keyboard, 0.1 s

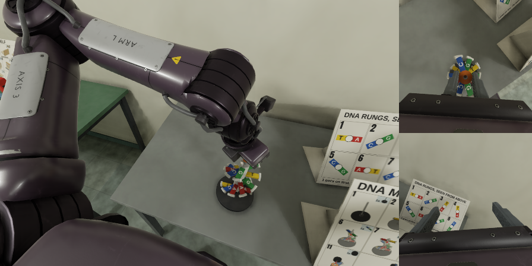R 798 164 37, 8 20 98, 90 -43 1, 110. L 132 365 255, 37 89 25, 56 0 -83, 27. Base. Head 26 47. Camera 620, 0 73 68, 100 0 0

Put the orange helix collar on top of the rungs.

L> f2 x26
